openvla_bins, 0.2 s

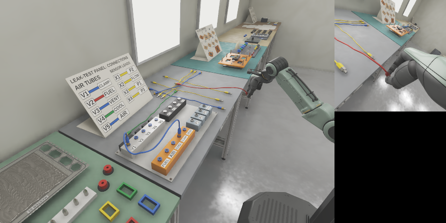R 471 -103 1066, -15 76 63, 29 -58 76, 0, tips 18 42 148, 22 67 150, 8 54 76, -14 51 67. Base. Camera 1410, -2 -84 -55

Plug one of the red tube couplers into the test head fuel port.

130 115 117 130 100 135 0 128 128 128 128 128 128 128 128 128 128 128 128 128 128 128
